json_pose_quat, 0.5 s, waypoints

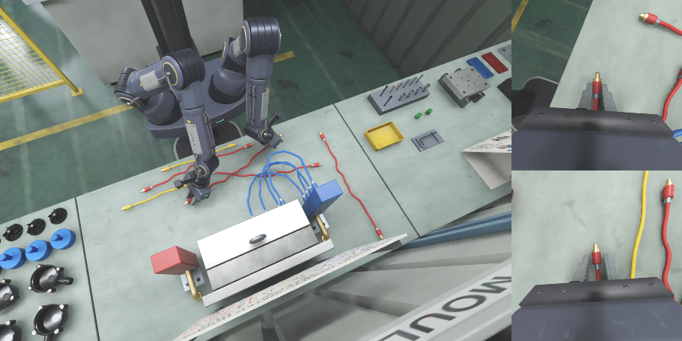R 453 -170 15, 12 -49 -86, -97 -24 0, 26. L 341 259 33, -14 51 -85, 96 26 0, 15. Base. Camera 819 -55 1019, -35 16 -92, 39 92 1
{"right": {"position": [0.453, -0.170, 0.015], "rotation": [0.161, 0.759, -0.596, 0.205], "gripper": 0.026}, "left": {"position": [0.341, 0.259, 0.033], "rotation": [0.217, -0.584, -0.764, -0.166], "gripper": 0.015}, "base": [0.000, 0.000, 0.000]}

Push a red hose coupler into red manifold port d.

{"right": {"position": [0.453, -0.169, 0.014], "rotation": [0.158, 0.760, -0.597, 0.202], "gripper": 0.000}, "left": {"gripper": 0.000}}
